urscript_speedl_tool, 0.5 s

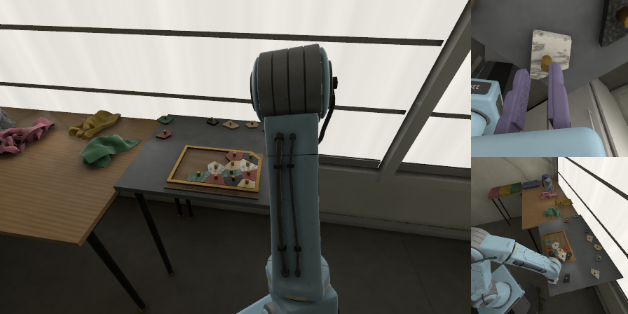R 168 547 524, 0 100 0, 66 0 75, 21. Base. Head -27 40. Camera 1445, 0 64 77, 100 0 0

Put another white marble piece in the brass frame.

speedl(in_tool([-0.016, 0.001, 0.013, 0.00, 0.00, 0.01]), a=5)
rq_move(180)
set_base([0.000, 0.000, 0.000])
set_head([0.00, 0.00])
